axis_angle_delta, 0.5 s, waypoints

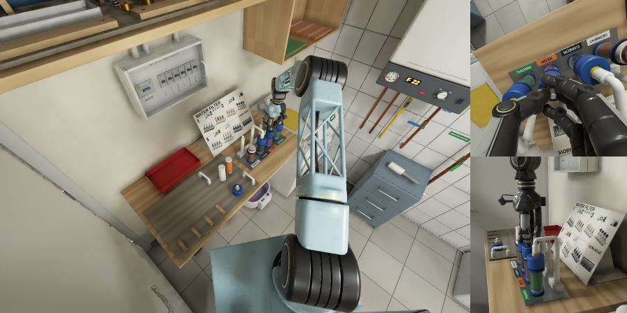R 880 -214 186, 0 0 -100, -17 99 0, 6, tips 0 -8 174, 30 -5 173, 0 21 179, -30 -1 173. Camera 15 189 1045, 61 -12 -78, -19 -98 0

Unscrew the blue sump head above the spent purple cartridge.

position: 0.3 0.2 0.1; rotation: 0.00 0.00 1.00 23.9; gripper: 0.0; thumb: 0.0 1.7 -0.8; index: 0.0 0.0 -0.1; middle: 0.0 -2.1 -0.8; ring: 0.0 0.0 0.0
